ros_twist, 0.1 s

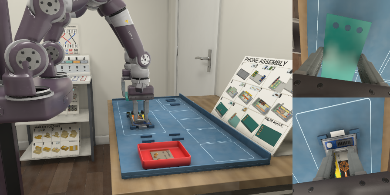R 413 -50 42, 0 0 -100, -100 2 0, 29. L 415 227 77, 0 0 -100, 100 -1 0, 75. Base. Camera 274 -927 324, 18 96 -22, 98 -18 -1

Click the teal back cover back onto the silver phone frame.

right_twist: {linear: {x: 0.002, y: -0.003, z: -0.014}, angular: {x: 0.00, y: 0.00, z: 0.00}}
right_gripper: {position: 0.026}
left_twist: {linear: {x: 0.000, y: 0.000, z: 0.000}, angular: {x: 0.00, y: 0.00, z: 0.00}}
left_gripper: {position: 0.065}
cmd_vel: {linear: {x: 0.000, y: 0.000}, angular: {z: 0.00}}
